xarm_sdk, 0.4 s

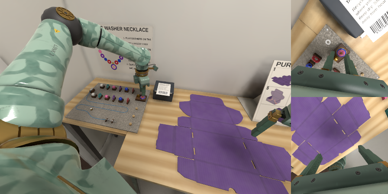R 467 -162 176, 0 0 -100, 0 -100 0, 110. L 523 369 52, 1 0 -100, -56 -83 0, 30. Base. Head 38 42. Camera 147 52 453, 58 46 -67, 62 -79 0
right.set_servo_cartesian([467.2, -162.4, 175.7, 180.0, 0.1, 0.0])
right.set_gripper_position(850)
left.set_servo_cartesian([522.8, 368.6, 52.2, -179.8, -0.2, -33.7])
left.set_gripper_position(233)
base.move(0.0, 0.0, 0.0)
head.move(38.1, 42.0)

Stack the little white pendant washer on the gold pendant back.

right.set_servo_cartesian([467.5, -162.3, 175.4, 180.0, 0.0, 0.0])
left.set_servo_cartesian([564.4, 394.4, 52.8, -179.8, 0.3, -39.8])
